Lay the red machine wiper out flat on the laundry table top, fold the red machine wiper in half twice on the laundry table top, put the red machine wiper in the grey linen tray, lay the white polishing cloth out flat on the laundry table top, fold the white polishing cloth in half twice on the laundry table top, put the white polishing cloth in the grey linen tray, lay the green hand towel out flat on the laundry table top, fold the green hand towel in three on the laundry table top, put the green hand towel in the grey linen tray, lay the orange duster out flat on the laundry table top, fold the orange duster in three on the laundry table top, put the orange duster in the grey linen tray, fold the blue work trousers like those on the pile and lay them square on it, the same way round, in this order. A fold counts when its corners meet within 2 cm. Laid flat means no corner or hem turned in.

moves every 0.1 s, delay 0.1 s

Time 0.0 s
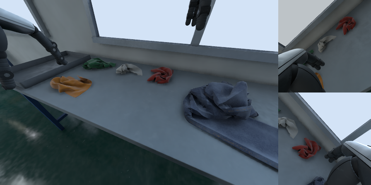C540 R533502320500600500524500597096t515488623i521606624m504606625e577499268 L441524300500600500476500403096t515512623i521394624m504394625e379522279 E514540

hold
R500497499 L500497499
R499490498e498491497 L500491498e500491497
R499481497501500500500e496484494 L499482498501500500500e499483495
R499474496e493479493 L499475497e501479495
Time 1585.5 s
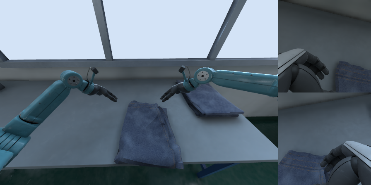C540 R534590344426561471514556582042t515518624i521576625m504576625e611533281 L465591344579559482523444420041t515481625i521425625m504425625e395576276 E500540

R497494493518500495500t500498500i500502500m500502500 L513492494517501506500t500502500i500499500m500499500
R498494493518499495500t500495500i500505500m500505500 L512493494518501506500t500506500i500494500m500494500
R497494493518499494500t501498500i500502500m500502500e506492492 L511494494518501507500t500502500i500498500m500498500
R497495494518499494500t501494500i500506500m500506500e506497493 L510493494517501507500t500506500i500494500m500494500
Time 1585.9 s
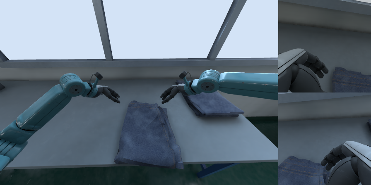C540 R533587341432573490517528594052t515513624i521581625m504581626e616528276 L471588342571570500527473408052t515487625i521420625m504419625e394578273 E500540

R496494494518499495500t500498500i500502500m500502500e506505494 L510493494517502506500t500502500i500498500m500498500
R496494494518500495500t500493500i500506500m500506500e507510494 L511493494518502506500t500507500i500494500m500494500
R497494493519500495500t500498500i500502500m500502500e506513495 L512495493518501507500t500502500i500498500m500498500
R497495494519499495500t500493500i500506500m500506500 L512495493517501507500t500507500i500494500m501494500
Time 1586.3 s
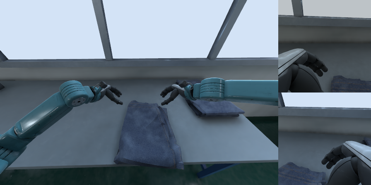C540 R532585339438578510518501598063t515508624i521586625m504586626e618532273 L475585340564575517526500403062t515492625i521415625m504414625e394580272 E500540

R497497495518499495500t500498500i500502500m501502500 L512496494517501506500t500503500i500497500m501497500
R496497494518499495500t500494500i500506500m501506500 L511497494517501506500t501506500i500494500m500494500
R496499493518500495500t500498500i500502500m500502500 L510500492517501506500
R496501493518500495500t500494500i500506500m500506500 L509501493517501506500t500506500i500495500m500495500
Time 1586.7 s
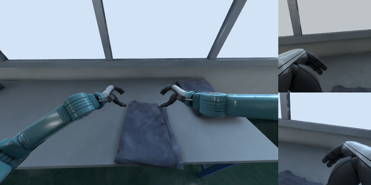C540 R530583337444577530515474595073t515503624i521591626m504591626e620538273 L479583338557574535524526406073t515497625i521409625m504409626e396585269 E500540

R496502493517499496500t500497500i500502500m500503500 L509502493517501507500
R496502493517499496500t500494500i500505500m500505500e498515502 L509502493517501507500t500504500i500496500m500495500
R496501493518499495500t500497500i500503500e497514503 L509502492517501506500t500503500i500496500
R496501493518499495500t500495500i500505500m500505500e496515503 L509502493517502506500t500504500i500496500m500496500
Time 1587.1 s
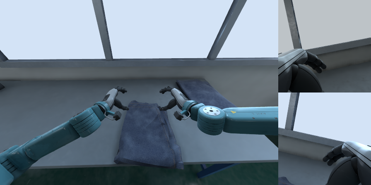C540 R529584335448570549512450586083t515497624i521596626m504596626e619545273 L483584336551568552518551416084t515503625i521404625m504404626e398590265 E500540

R497502493517500495500t500497500 L509502493517502506500i500497500m500496500
R497502493517500495500t500496500i500504500m500504500 L509502493517501506500t500503500i500497500m500496500e504510491
R496503494517499495500m500503500 L509503493517501506500t500503499i500497500m500496500
R497503494518499495500t500497499i500503499m500504499 L509503493517501506500t500504499i500497500m500497500
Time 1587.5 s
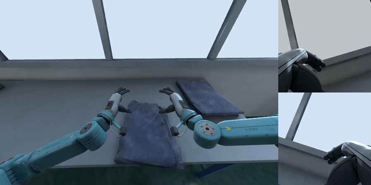C540 R528584333453560565507429570094t515492624i521602625m504601626e617552274 L486584333546558567511571431093t515507625i521399625m504399626e400595261 E500540

R497503494518499496500t500497499i500502499 L509503493516501507500i500498499m500497499
R496503493517499496500t500496499i500504499m500504500e492514504 L509502493516501507500t501504499i500497499m500496500
R497503494516500496500e492511505 L508502494516501506500m500497500
R498501496511500497500 L505502496510501503500
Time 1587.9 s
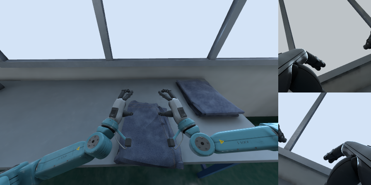C540 R527584330455545578501414550096t515488623i521602625m504605625e614558276 L490585331542545579502586449096t515511623i521397625m504394625e402599256 E500540

L502501498504500501500
hold
hold
hold
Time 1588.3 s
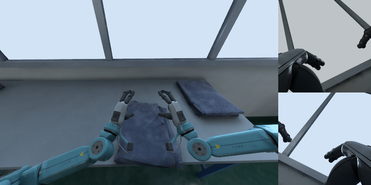C540 R526585330456540581500410544096t515488623i521604625m504606625e614559276 L491585330542541581500589455096t515512623i522394624m504394625e403599256 E500540

B496500500
B485500500
B471500500
R500499497 B457500500
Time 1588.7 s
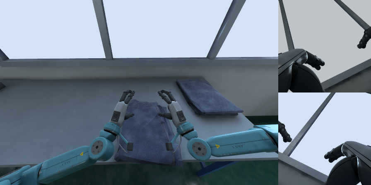C540 R526585330456540580500411545096t515488623i521604625m504606625e614559275 L491585330542541581501589455096t515512623i522394624m504394625e403599255 E500540

B448499500
B443499501
B444500501
B450500500
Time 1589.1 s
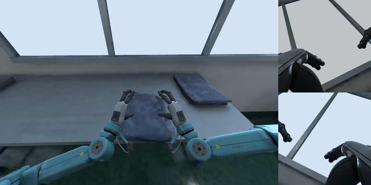C540 R526585330456540580500410545096t515488623i521604625m504606625e614559279 L491585330542541581501589455096t515512623i522394624m504394625e402599259 E500540

B461500500
B474500500
B489500500
hold
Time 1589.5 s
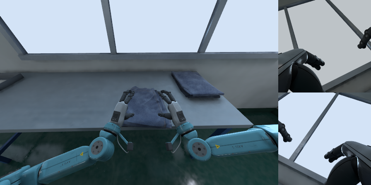C540 R526585330456540581500410544096t515488623i521604625m504606625e614559276 L491585330542540581501589455096t515512623i522394624m504394625e403599256 E500540

hold
hold
hold
hold
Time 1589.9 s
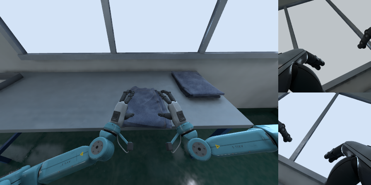C540 R526585330456540580500410545096t515488623i521604625m504606625e614559276 L491585330542541581501589455096t515512623i522394624m504394625e403599256 E500540

hold
R500504489 L501504491
R500507479 L501507482
R501509474 L500508477
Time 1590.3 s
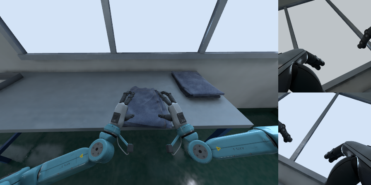C540 R526586327456540580500411545096t515488623i521604625m504606625e614560275 L491586327542541581501589455096t515512623i522394624m504394625e403600255 E500540

R501509475e501509495 L500508478
R500509475e499509496 L500509478
R500511477e499511496 L500510480
R500519484e496514497 L501518486500501500500
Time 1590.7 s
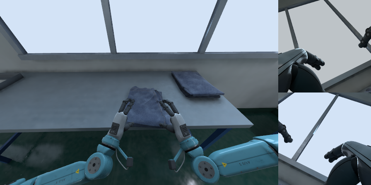C540 R527590315456540580500411545096t515488623i521604625m504606625e615565272 L491590317542541581501589455096t515512623i522394624m504394625e401602247 E500540

R500527494 L501527493
R500531499e495519494 L501531497e501503493
R500531500e496520492 L501531498e503503495
R500531501e493517495 L501531502e504503497
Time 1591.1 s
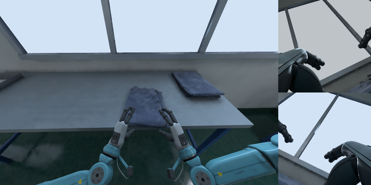C540 R527602313456540581500410544096t515488623i521604625m504606625e612573270 L492602315542541581500589455096t515512623i522394624m504394625e401604243 E500540

R500531503e491514500 L500532504e505503499
R500531505e490513501 L499532505e506503500
R500528504e490513501 L499529505e506503500
R500518502 L500518503e504502501
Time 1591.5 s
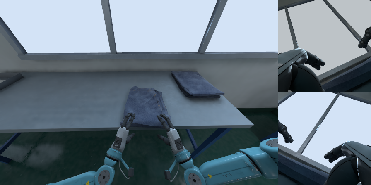C540 R527614315456540581500410544096t515488623i521604625m504606625e609577270 L491614317542540581500589455096t515512623i522394624m504394625e403605243 E500540

L500507501
hold
hold
hold
R500500501
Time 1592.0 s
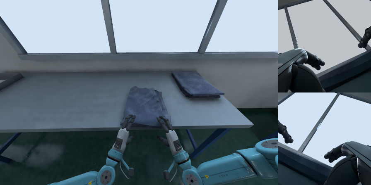C540 R527617315456540580500410545096t515488623i521604625m504606625e607579270 L491617317542541581500589455096t515512623i522394624m504394625e404605243 E500540

hold
R500500501
hold
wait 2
R499505507 L501507506
